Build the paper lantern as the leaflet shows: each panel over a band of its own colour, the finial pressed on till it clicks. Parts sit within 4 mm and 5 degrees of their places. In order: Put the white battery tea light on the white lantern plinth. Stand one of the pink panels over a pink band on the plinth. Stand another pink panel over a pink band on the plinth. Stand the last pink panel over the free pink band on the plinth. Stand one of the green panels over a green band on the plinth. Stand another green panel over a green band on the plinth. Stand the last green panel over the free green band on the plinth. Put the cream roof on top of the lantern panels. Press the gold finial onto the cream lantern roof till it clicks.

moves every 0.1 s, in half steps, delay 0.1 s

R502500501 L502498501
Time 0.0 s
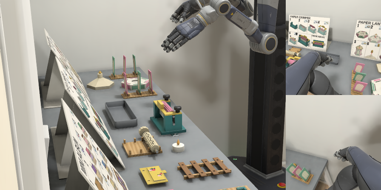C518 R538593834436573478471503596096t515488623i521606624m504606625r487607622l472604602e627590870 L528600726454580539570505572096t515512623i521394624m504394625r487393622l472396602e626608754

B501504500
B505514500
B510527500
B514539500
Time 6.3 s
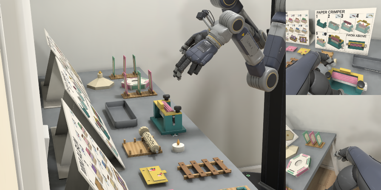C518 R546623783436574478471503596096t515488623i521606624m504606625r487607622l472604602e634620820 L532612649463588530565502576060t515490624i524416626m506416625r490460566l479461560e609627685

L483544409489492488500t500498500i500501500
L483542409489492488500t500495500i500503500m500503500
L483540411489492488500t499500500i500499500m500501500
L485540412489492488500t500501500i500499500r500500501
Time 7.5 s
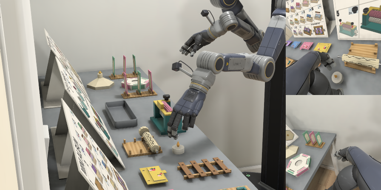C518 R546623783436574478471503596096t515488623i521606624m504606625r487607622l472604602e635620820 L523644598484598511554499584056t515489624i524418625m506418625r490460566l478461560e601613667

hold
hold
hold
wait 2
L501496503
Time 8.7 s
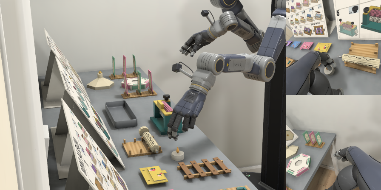C518 R546623783436574478471503596096t515488623i521606624m504606625r487607622l472604602e635620820 L523644599484598510554500584056t515489624i524418625m506418625r490460566l478461560e601613667

L496470469498512499500
L493482449500520500500
L492498440500522500500
L494512445500520500500
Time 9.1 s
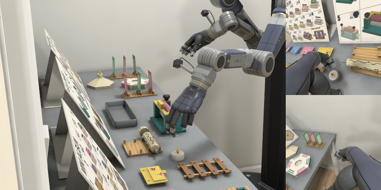C518 R546623783436574478471503596096t515488623i521606624m504606625r487607622l472604602e635620820 L522639592485598511561500579056t515489624i524418625m506418625r490460566l478461560e599605661

L498520465498514499500
L500520483497506501500
L502512494499502502500
L502502501
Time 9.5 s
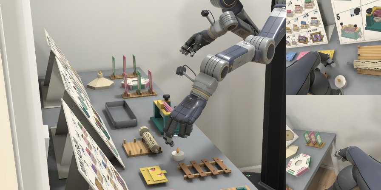C518 R546623783436574478471503596096t515488623i521606624m504606625r487607622l472604602e635620820 L521643583487598513569500572056t515489624i524418625m506418625r490460566l478461560e597592654

hold
hold
L501514503
L501528503
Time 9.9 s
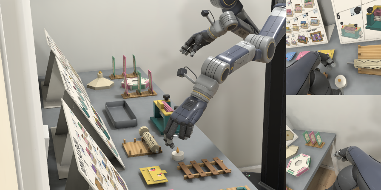C518 R546623783436574478471503596096t515488623i521606624m504606625r487607622l472604602e635620820 L521644583487598513569500572056t515489624i524418625m506418625r490460566l478461560e597592653

L501536503
L503536503
L505530504497500501500
L503514503
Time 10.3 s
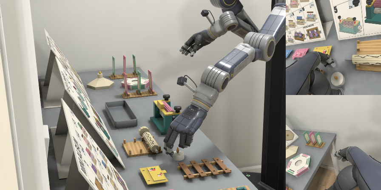C518 R546623783436574478471503596096t515488623i521606624m504606625r487607622l472604602e635620820 L521652583487598513569500572056t515489624i524418625m506418625r490460566l478461560e596590653

hold
hold
hold
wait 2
L503498503
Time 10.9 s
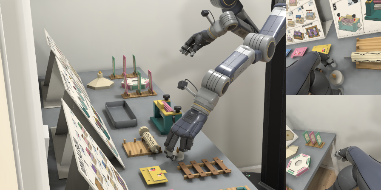C518 R546623783436574478471503596096t515488623i521606624m504606625r487607622l472604602e635620820 L521654583486598512569501572056t515489624i524418625m506418625r490460566l478461560e597591653

hold
L502498505
hold
hold
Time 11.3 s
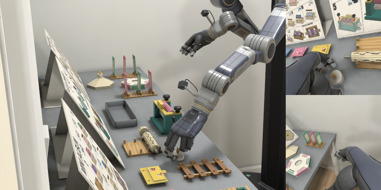C518 R546623783436574478471503596096t515488623i521606624m504606625r487607622l472604602e635620820 L521654583486598512569501572056t515489624i524418625m506418625r490460566l478461560e597592653

Lt500496500i500504500m500504500
Lt500495500i500505500m500505500
Lt500495500i500505500m500505500
Lt500496500i500505500m500505500
Lt500496500i500505500m500505500
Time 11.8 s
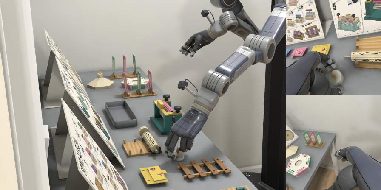C518 R546623783436574478471503596096t515488623i521606624m504606625r487607622l472604602e635620820 L521654583486598512569501572047t515485624i524422625m506423625r490460566l478461560e597592653

Lt500496500i500505500m500505500
Lt500496500i500505500m500505500
Lt500496500i500505500m500505500
Lt500496500i500505500m500505500
